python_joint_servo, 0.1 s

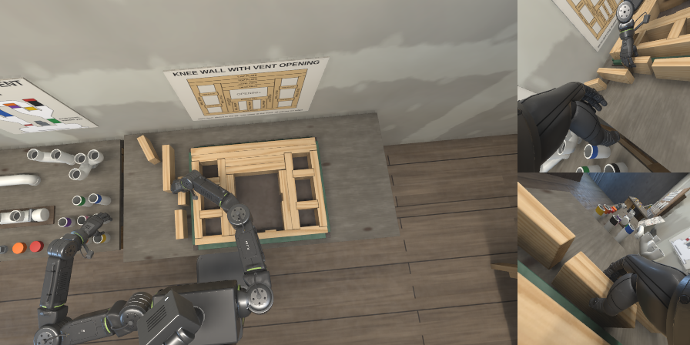R joints 71 -4 -95 46 110 -49 -56, 533 141 62, -1 0 -100, -5 100 0, 32, tips 15 17 104, 18 61 105, 3 61 105, -10 60 103, -23 59 92. L joints 111 107 -106 119 98 -61 -19, 383 422 249, 0 -1 -100, -88 48 0, 48, tips 13 -9 104, 18 -70 105, 3 -69 105, -10 -70 102, -23 -72 92. Torso joints 738. Base. Camera 304 -232 1460, 20 -1 -98, -10 -100 0
right.servo_j([1.242, -0.069, -1.666, 0.804, 1.924, -0.855, -0.979])
right.gripper.move(0.032)
right.move_thumb(0.015, 0.017, 0.104)
right.move_index(0.018, 0.061, 0.105)
right.move_middle(0.003, 0.061, 0.105)
right.move_ring(-0.010, 0.060, 0.103)
right.move_little(-0.023, 0.059, 0.092)
left.servo_j([1.943, 1.872, -1.855, 2.076, 1.710, -1.068, -0.324])
left.gripper.move(0.048)
left.move_thumb(0.013, -0.009, 0.104)
left.move_index(0.018, -0.070, 0.105)
left.move_middle(0.003, -0.069, 0.105)
left.move_ring(-0.010, -0.070, 0.102)
left.move_little(-0.023, -0.072, 0.092)
torso.move(0.738)
base.move(0.000, 0.000, 0.000)

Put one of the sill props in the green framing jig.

right.servo_j([1.261, -0.059, -1.662, 0.834, 1.922, -0.873, -0.979])
right.gripper.move(0.017)
right.move_thumb(0.015, 0.054, 0.089)
right.move_index(0.017, 0.041, 0.099)
right.move_middle(0.003, 0.050, 0.102)
right.move_ring(-0.010, 0.055, 0.101)
right.move_little(-0.023, 0.058, 0.092)
left.servo_j([1.943, 1.873, -1.854, 2.076, 1.709, -1.068, -0.324])
left.move_index(0.017, -0.070, 0.105)
left.move_middle(0.003, -0.070, 0.105)
left.move_ring(-0.010, -0.071, 0.102)
